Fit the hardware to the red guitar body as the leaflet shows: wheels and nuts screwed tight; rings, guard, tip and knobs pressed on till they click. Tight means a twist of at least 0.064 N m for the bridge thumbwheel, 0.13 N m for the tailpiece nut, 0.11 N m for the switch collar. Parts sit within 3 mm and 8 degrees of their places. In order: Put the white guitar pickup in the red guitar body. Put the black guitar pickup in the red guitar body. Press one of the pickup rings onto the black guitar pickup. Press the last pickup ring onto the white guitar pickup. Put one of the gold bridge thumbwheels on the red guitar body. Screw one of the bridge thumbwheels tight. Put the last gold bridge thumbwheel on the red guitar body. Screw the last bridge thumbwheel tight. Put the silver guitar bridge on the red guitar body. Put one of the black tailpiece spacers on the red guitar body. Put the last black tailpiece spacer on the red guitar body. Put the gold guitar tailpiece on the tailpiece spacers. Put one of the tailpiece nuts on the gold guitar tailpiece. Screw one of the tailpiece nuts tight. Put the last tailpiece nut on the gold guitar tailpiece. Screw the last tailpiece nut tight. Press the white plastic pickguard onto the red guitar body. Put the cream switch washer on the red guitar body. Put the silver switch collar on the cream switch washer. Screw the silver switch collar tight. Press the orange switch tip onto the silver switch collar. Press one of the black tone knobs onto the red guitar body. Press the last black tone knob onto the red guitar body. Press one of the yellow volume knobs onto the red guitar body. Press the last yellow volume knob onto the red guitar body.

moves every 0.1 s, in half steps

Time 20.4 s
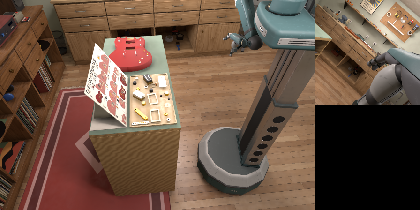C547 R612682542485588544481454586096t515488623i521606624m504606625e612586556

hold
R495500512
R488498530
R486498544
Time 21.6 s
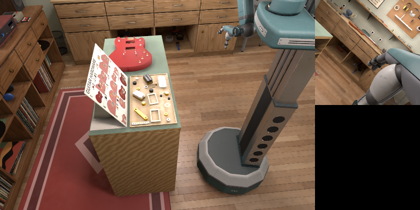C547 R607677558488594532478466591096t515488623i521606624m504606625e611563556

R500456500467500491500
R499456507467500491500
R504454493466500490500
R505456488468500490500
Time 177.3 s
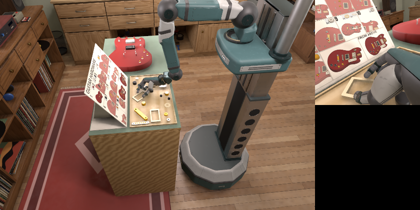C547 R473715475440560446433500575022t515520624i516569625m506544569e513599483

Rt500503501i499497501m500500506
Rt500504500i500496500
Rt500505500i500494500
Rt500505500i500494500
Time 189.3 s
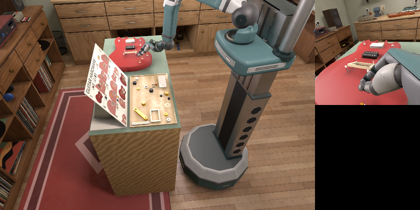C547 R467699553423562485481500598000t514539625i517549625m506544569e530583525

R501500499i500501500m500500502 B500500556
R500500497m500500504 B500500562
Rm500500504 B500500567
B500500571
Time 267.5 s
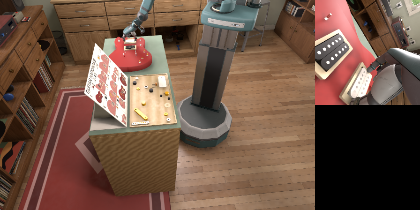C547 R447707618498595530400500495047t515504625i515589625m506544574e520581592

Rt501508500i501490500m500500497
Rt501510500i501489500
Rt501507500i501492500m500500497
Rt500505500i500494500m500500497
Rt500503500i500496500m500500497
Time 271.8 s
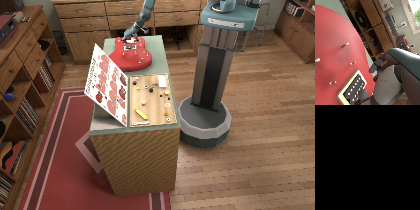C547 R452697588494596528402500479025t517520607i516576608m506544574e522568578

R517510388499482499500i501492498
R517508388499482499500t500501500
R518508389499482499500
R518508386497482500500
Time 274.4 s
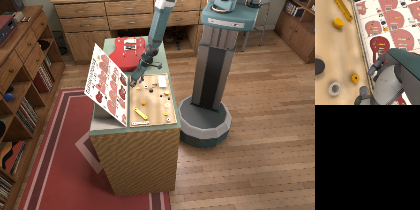C547 R466715493485598515429500429017t517524607i517569607m506544575e525584526

R504538484500498500500
R501532493
R501520499
R500506500500500500500
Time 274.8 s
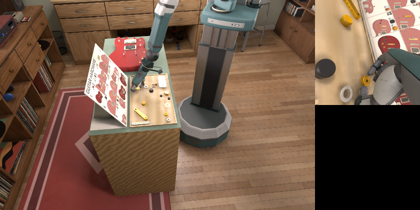C547 R467722491485598515430500429017t517524607i517569607m506544575e525590525

hold
R501500501
Rt501505500i501495501
hold
Ri500495500
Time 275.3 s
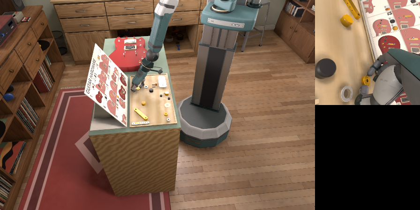C547 R467722491485598515430500429012t517528607i518566608m506544575e525590525

Rt500502500i500495500
Ri500495500
Rt500502500i501495500
Rt500499500i500499500
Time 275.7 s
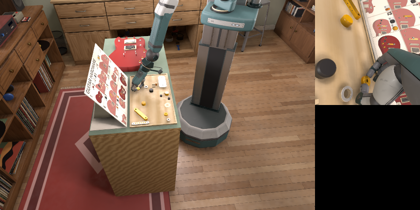C547 R467722491485598515430500429008t517529607i518561608m506544575e525590525

Rt500501499i500498499m500500498
Rt500502498i500498498m500500497
Rt501504498i501496498m500500497
Rm500500497
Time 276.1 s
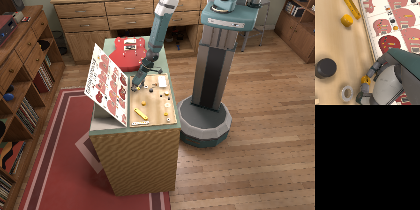C547 R467722491485598515430500429007t518530606i518561607m506544572e525590525

Rt500503499m500500497
Rm500500497
Rm500500497
R500498500
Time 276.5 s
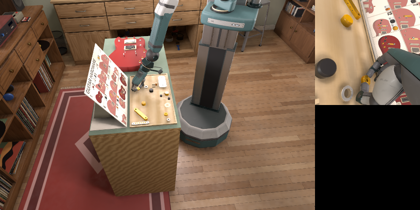C547 R467722491485598515430500429007t518531606i518561608m506544568e525590525

R500496500m500500497
R499494499
R499492499
R500488500
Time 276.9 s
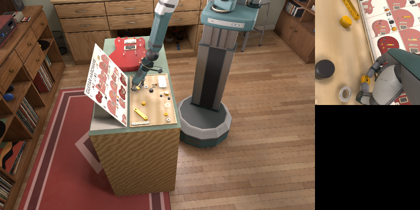C547 R467721491485598515430500429006t518531606i518561608m506544566e525589525

R500488500
R500492500
hold
hold
Rt499501499m500501499
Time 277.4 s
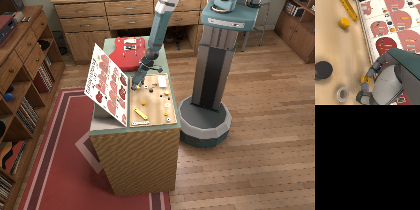C547 R467719491485598515430500429006t518531606i518561608m506544565e525587525

R499496501
R496480510500502500500
R493462526500504500500
R484454553500510500500
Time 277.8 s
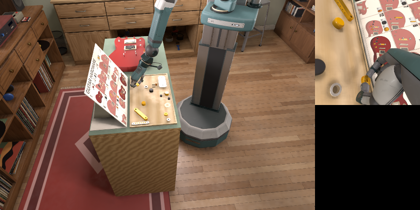C547 R466714494485598515428500430007t518531606i518561608m506545565e525584526

R476460582500516500500
R469470599500520500500
R467480606500520500500
R466484607503520500500
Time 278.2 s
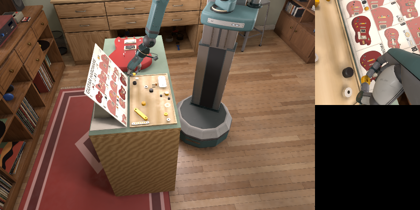C547 R460708514487598517419500441007t518531606i518561608m506545565e523577537

R468488609503520500500
R465486609501522501500
R466488610500522500500
R466488610501520499500
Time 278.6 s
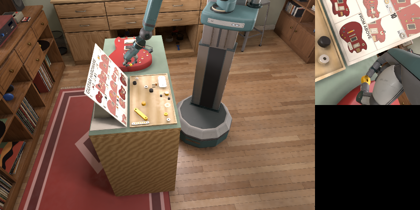C547 R453706536490598519411500453007t518531606i518561608m506545565e520574549

R468488612503520500500
R465486612501520501500
R466486610501520501500
R466488610501520501500
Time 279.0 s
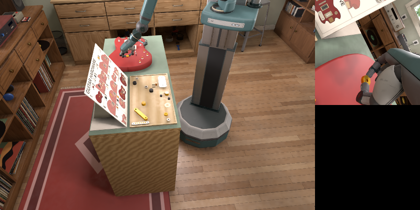C547 R447703558493597521406500466007t518531606i518561608m506545565e519574561

R468490612501520501500
R469496607500518500500
R471502599500516500500
R480512574500512500500
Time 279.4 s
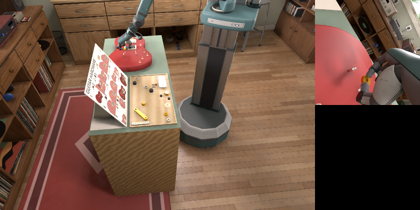C547 R441703578495597522402500479007t518531606i518561608m506545565e518576572

R486518547501508501500
R494514524
R499506510
hold
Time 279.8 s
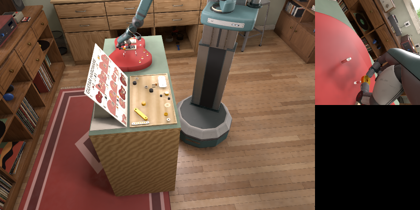C547 R439705583495597523402500481007t518531606i518561608m506545565e517579575

hold
hold
R501506499
R501512499499502499500
R501516499
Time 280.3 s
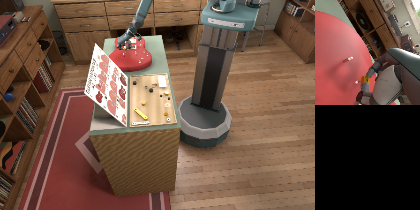C547 R440707583496597522402500481007t518531606i518561608m506545565e517580575

R500514497
R499508499
hold
hold
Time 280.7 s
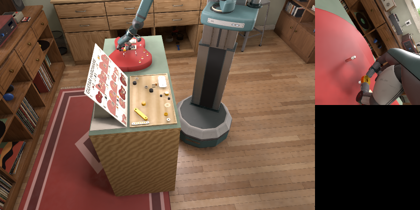C547 R439709583496597522402500482007t518531606i518561608m506545565e516582575

hold
R501512499
R501520499499502501500
R500518500
hold
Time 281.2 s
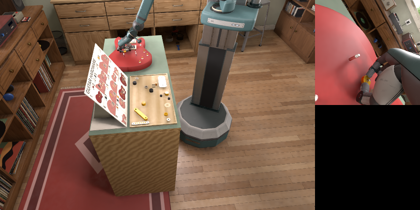C547 R440711582496598522402500483007t518531606i518561608m506545565e515584575

R500500500
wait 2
Rt500501500i500499500
Rt500499500i500501500
Rt500496501i500503500
Rt500496501
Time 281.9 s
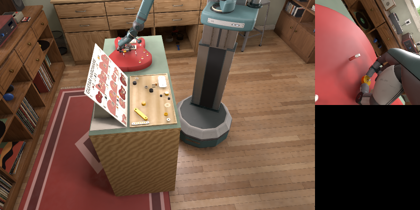C547 R440711582496598522402499483011t518529607i518563608m506545565e515584575

Rt500497500i500502500
Rt500500499i500502500m500499503
Rm500499505
Rm500500506
Ri499500500m500500506
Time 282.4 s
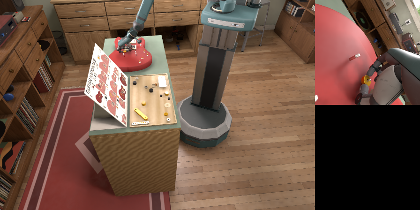C547 R440711582496598522402499483012t518528606i518566608m506544569e515584575

Ri499500500
R501500501499502499500m500499503
R502502507487518499500
R502502513474534498500m500500501
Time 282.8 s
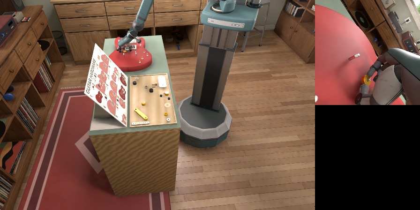C547 R440712583497598518401499487012t518528606i517566608m506543574e515584575

R504502517469542498500
R505502515472540498500
R503502511483526501500
hold
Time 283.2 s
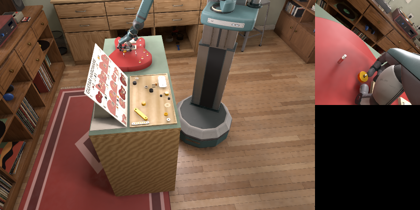C547 R440712585500600501401500514012t518528606i517566608m506543574e516585578

hold
R501500499500500500500
hold
R497500500
R486500503
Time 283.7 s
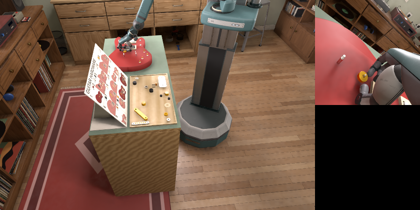C547 R440712585500600500401500514012t518528606i517566608m506543574e516585578

R480502504
R490500491500498500500
R502498474500496500500
R496498466500494500500
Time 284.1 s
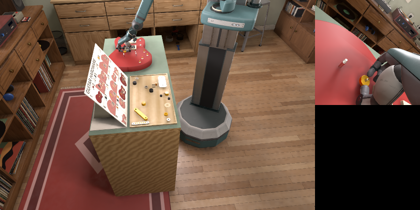C547 R439712583500600500401500512012t516527607i517566608m506543574e515586577

R487500467500494500500t502501500
R509500476
R538498491
R533498509500502500500
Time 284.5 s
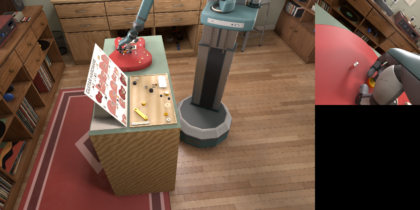C547 R442712579500600500401500510012t518528607i517566608m506544574e515584575

R509502525500504500500
R504502534500506500500
R513502536499508499500i500497499
R493500526
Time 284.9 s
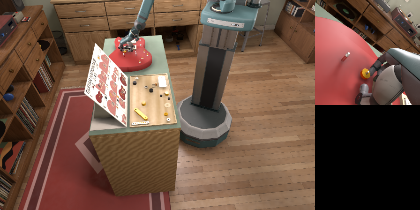C547 R443712585500600500401500515012t518528607i517567608m506544574e516583577

R464500513i501496499
R468500490501496501500i500499500
R493502475500494500500
R496498466500494500500t501501500i500501500
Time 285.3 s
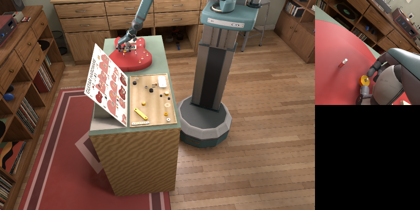C547 R439712583501600500401501512012t516527607i517565608m506544574e515586577

R489498468500494500500
R509500476
R536500490t501502499
R532498510499502501500t500501499
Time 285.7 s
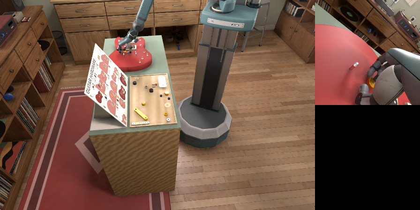C547 R442712579500600500401500510012t518528607i518566608m506544574e515584575

R512502525500506500500
R506504535500506500500
R514502538499508499500i499497499
R491500527i500496499
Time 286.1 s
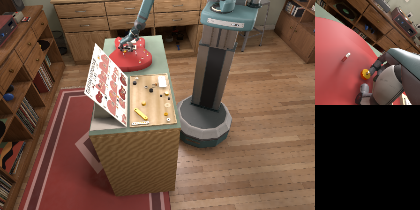C547 R443712585500600500401500515012t518529606i517568608m506544574e516583577

R464500513500502500500i500495499
R468500490501496501500i500498500
R493502475500494500500i500501500
R496498466500494500500i500501500
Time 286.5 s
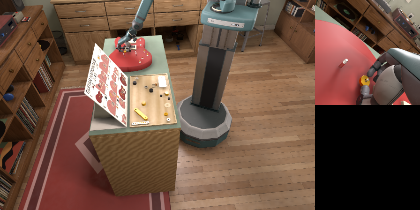C547 R439712583500600500401500512012t516527607i517565608m506544574e515586577

R487498467500494500500
R508500477t502501500
R538500491
R533498509499502501500
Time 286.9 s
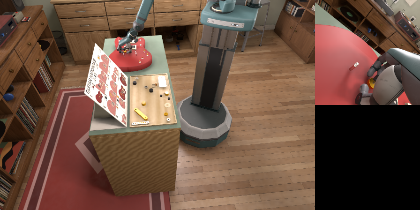C547 R442712579500600500401500510012t518528607i518566608m506544574e515584575

R511502524500506500500
R504504534500506500500
R514502540499508499500
R505500527
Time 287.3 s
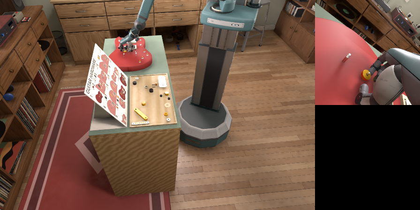C547 R443712584500600500401500514013t518528607i517569608m506544574e516583577

R488500510500502500500i500496499
R482500499i500497499
Ri500499500
hold
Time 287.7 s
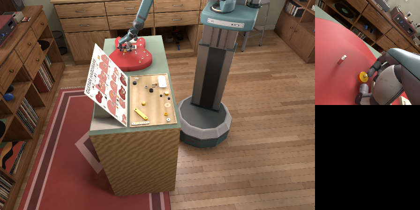C547 R441712585500600500401500515011t518528607i517565608m506544574e516585578

Ri500501500
R499500499
R486500503
R478500507
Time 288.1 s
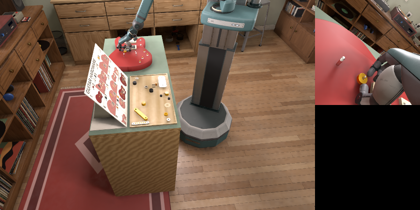C547 R440712585500600500401500515011t518528607i518566608m506544574e516585578

R490500493500498500500
R503498476500496500500t500500499
R496498466500494500500
R486498468500494500500
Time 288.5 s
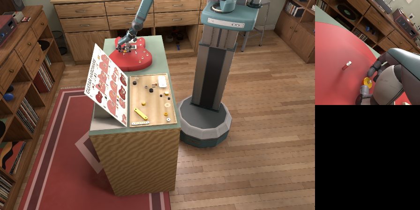C547 R439712581500600500401500512013t517527607i518566608m506544574e515586576

R509498478
R536498490t501502499
R530498509500502500500t500501500
R508500524500504500500
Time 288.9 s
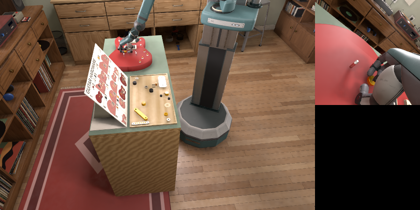C547 R442712580500600500401500511013t518528606i518568608m506544574e516583575

R504502537500506500500
R514502538500508500500i500497499
R493500526i500496499
R462500511500502500500
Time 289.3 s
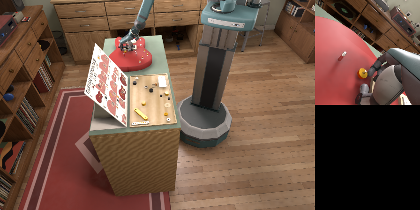C547 R441712586500600500401500515011t518528606i517566607m506544574e516584578

R467500489500498500500i500499500
R495502473500494500500
R497498465500494500500
R487500467500494500500
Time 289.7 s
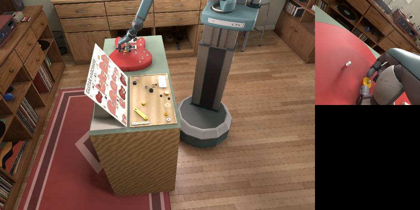C547 R439712581501600500401501512013t516527607i518565607m506544574e515586576

R508500477t503502499
R536500490
R532498510500502500500
R509500525500504500500t499500500
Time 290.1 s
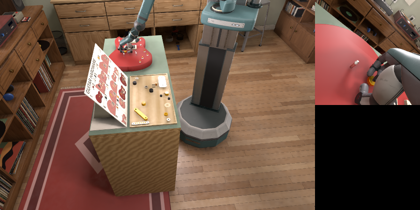C547 R442712580500600500401500511012t518529606i518567608m506544574e516583575

R504502537500508500500
R513502539
R494500527500504500500
R465500511i500497499
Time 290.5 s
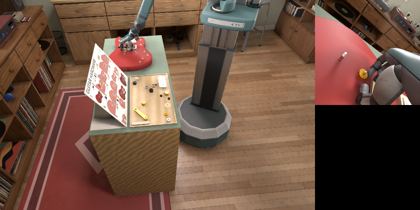C547 R441712586500600500401500515011t517529606i517566608m506544574e516584578

R468500490500498500500i500499500
R493502475500496500500
R494498465500494500500
R487500467500494500500t504501499
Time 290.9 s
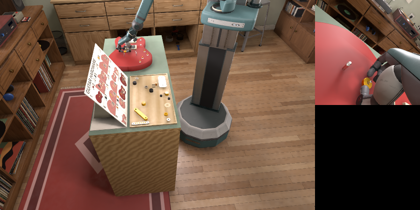C547 R439712581501600500401501512013t516527607i517565608m506544574e515586576

R508498477
R536500490t502502499
R532498510500502500500t500501500
R508500524500504500500t499500500
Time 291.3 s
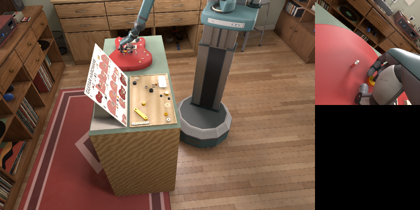C547 R443712580500600500401500511012t518528606i518567608m506544574e516583575

R504502534500506500500
R511502538499508499500
R493500529i500498499
R467500513500502500500i500497499
